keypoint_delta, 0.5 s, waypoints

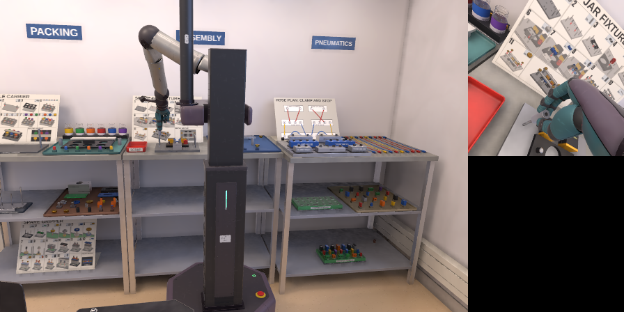R -405 360 1946, -3 100 2, -16 -3 99, 7, tips 15 35 124, 24 56 125, 7 57 125, -10 43 56, -22 42 51. Base. Camera 472, 1 25 97, 100 -3 0

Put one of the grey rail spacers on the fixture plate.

R500508499499501507501501494t501512496i498492497m500494497r500500500l500500500 B500500500
